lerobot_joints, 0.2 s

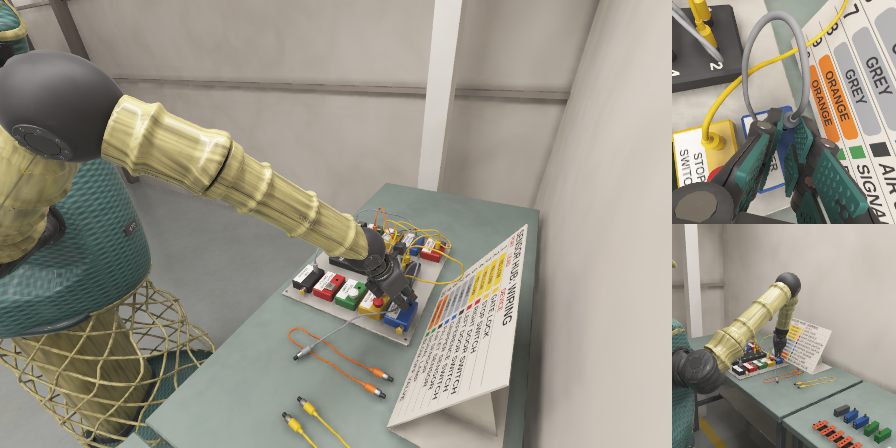R joints 128 22 17 90 -30 -15 -11, 929 -239 941, 46 23 -86, 44 -90 -1, 14. Torso joints 635. Base. Camera 750 -790 1510, 3 85 -52, 100 -7 -5
{"j1.pos": 127.7, "j2.pos": 22.1, "j3.pos": 16.9, "j4.pos": 90.4, "j5.pos": -30.2, "j6.pos": -15.3, "j7.pos": -11.3, "grip.pos": 12, "t1.pos": 635.0, "forward.pos": 0.0, "left.pos": 0.0, "turn_left.pos": 0.0}

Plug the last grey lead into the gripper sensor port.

{"j1.pos": 127.5, "j2.pos": 22.2, "j3.pos": 17.0, "j4.pos": 90.3, "j5.pos": -30.1, "j6.pos": -15.8, "j7.pos": -11.3, "grip.pos": 0, "t1.pos": 635.1, "forward.pos": 0.1, "left.pos": 0.0, "turn_left.pos": 0.0}
